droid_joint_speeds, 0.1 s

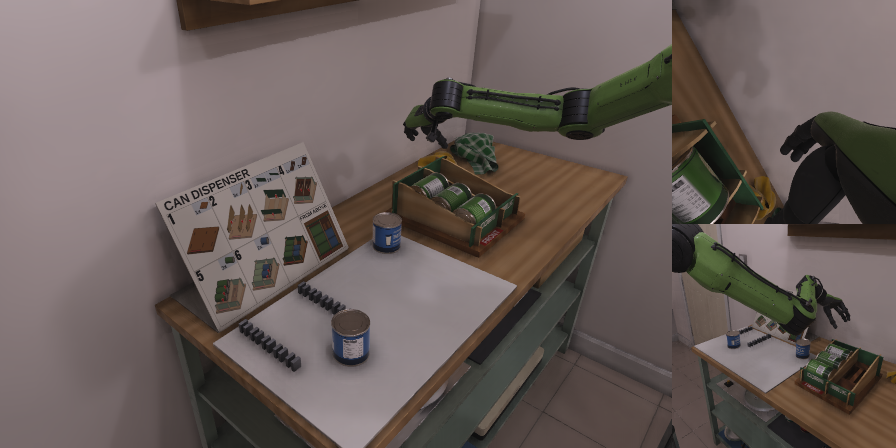R joints 13 53 83 -83 23, 431 -649 1047, -40 -49 -77, 74 -67 4, 81, tips 15 -1 125, 24 95 126, 6 95 125, -10 40 66. Torso joints 833. Base. Camera 638 595 1541, 3 -86 -52, -100 -2 -2

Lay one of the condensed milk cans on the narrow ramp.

[-0.41, -0.10, 0.17, 0.67, 1.00, 0.04, 0.000, 0.000, 0.000, 0.000, 0.000, 0.000, 0.000, 0.000, 0.000, 0.000, 0.000, 0.000, 0.000, 0.000, 0.000, 0.00]
